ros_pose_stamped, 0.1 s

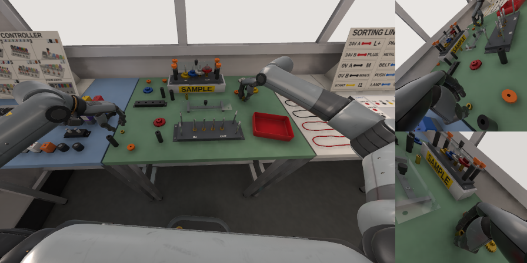R 715 -206 819, -1 0 -100, 88 48 -1, 11, tips 17 33 124, 25 60 125, 6 60 125, -13 40 67. L 457 348 853, 0 0 -100, -88 47 0, 21, tips 17 -28 123, 25 -65 124, 6 -65 125, -13 -40 66. Base. Camera 126 4 1252, 62 4 -78, 6 -100 0
right_pose: {position: {x: 0.7147, y: -0.2060, z: 0.8187}, orientation: {x: -0.510, y: -0.860, z: 0.004, w: 0.004}}
right_gripper: {position: 0.0108}
right_thumb: {thumb_x: 0.0167, thumb_y: 0.0326, thumb_z: 0.1236}
right_index: {index_x: 0.0246, index_y: 0.0596, index_z: 0.1252}
right_middle: {middle_x: 0.0056, middle_y: 0.0601, middle_z: 0.1246}
right_ring: {ring_x: -0.0131, ring_y: 0.0400, ring_z: 0.0669}
left_pose: {position: {x: 0.4565, y: 0.3484, z: 0.8532}, orientation: {x: 0.514, y: -0.858, z: 0.000, w: 0.001}}
left_gripper: {position: 0.0206}
left_thumb: {thumb_x: 0.0166, thumb_y: -0.0281, thumb_z: 0.1233}
left_index: {index_x: 0.0252, index_y: -0.0651, index_z: 0.1241}
left_middle: {middle_x: 0.0056, middle_y: -0.0653, middle_z: 0.1245}
left_ring: {ring_x: -0.0131, ring_y: -0.0399, ring_z: 0.0663}
base: {forward: 0.0000, left: 0.0000, turn_left: 0.000}

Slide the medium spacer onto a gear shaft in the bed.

right_pose: {position: {x: 0.7147, y: -0.2059, z: 0.8188}, orientation: {x: -0.510, y: -0.860, z: 0.004, w: 0.004}}
right_gripper: {position: 0.0000}
right_thumb: {thumb_x: 0.0168, thumb_y: 0.0336, thumb_z: 0.1226}
right_index: {index_x: 0.0239, index_y: 0.0572, index_z: 0.1250}
right_middle: {middle_x: 0.0056, middle_y: 0.0601, middle_z: 0.1236}
right_ring: {ring_x: -0.0132, ring_y: 0.0402, ring_z: 0.0671}
left_gripper: {position: 0.0208}
left_thumb: {thumb_x: 0.0166, thumb_y: -0.0279, thumb_z: 0.1234}
left_index: {index_x: 0.0249, index_y: -0.0652, index_z: 0.1241}
left_ring: {ring_x: -0.0132, ring_y: -0.0398, ring_z: 0.0663}
